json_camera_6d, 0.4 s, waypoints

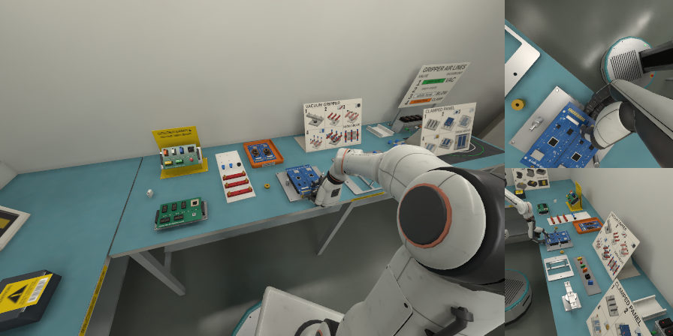R 300 103 812, -24 -1 97, 20 98 6, 15, tips 21 48 175, 33 86 177, 9 82 176, -14 59 84, -31 57 76. Base. Head 18 42. Camera 667, 0 -74 -67
{"arm": {"position": [0.300, 0.103, 0.812], "rotation": [0.951, -0.207, 0.231, 0.198, 0.978, 0.061], "gripper": 0.015, "thumb": [0.021, 0.048, 0.175], "index": [0.033, 0.086, 0.177], "middle": [0.009, 0.082, 0.176], "ring": [-0.014, 0.059, 0.084], "little": [-0.031, 0.057, 0.076]}, "base": [0.000, 0.000, 0.000], "head": [0.316, 0.735]}

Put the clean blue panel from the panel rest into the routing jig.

{"arm": {"position": [0.302, 0.113, 0.804], "rotation": [0.950, -0.211, 0.230, 0.201, 0.977, 0.067], "gripper": 0.020, "thumb": [0.021, 0.047, 0.177], "index": [0.033, 0.086, 0.178], "middle": [0.009, 0.090, 0.179], "ring": [-0.014, 0.058, 0.092], "little": [-0.030, 0.056, 0.082]}, "base": [0.000, 0.000, 0.000], "head": [0.316, 0.735]}
